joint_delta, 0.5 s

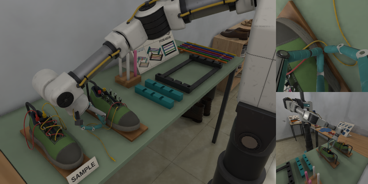R joints 71 -12 -113 61 80 -99 56, 503 44 846, -9 -55 -83, 91 30 -30, 3, tips 0 -5 200, 10 6 199, -7 0 198. Torso joints 482. Camera -10 487 1419, 51 -67 -54, -80 -61 1

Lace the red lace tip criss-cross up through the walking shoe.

R547590540696507553399497t500505498i500500500m507494497
